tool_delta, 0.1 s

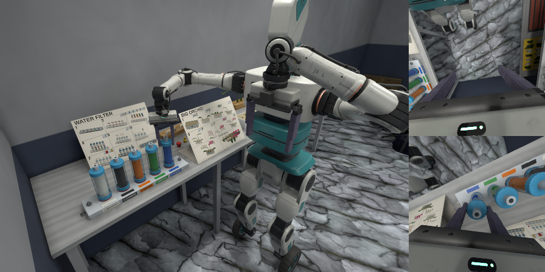R -207 547 938, 0 100 0, -98 0 -17, 56. L 187 330 575, 0 100 0, 66 0 -75, 128. Base. Camera 1516, -1 48 88, 100 2 0

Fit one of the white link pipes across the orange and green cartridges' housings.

R500501501500500548497 L500500500 B500500500
